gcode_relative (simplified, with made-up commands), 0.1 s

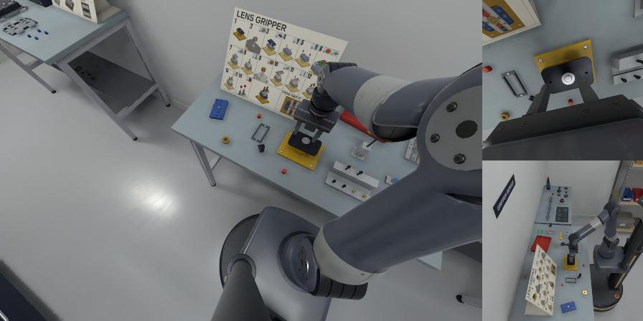R 405 168 100, 1 0 -100, 1 -100 0, 55. Base. Head 30 64. Camera -6 184 611, 38 22 -90, 50 -87 0

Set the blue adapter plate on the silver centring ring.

G91 G1 X1.1 Y21.7 Z1.5 A0.0 B0.0 C0.6 S72.0
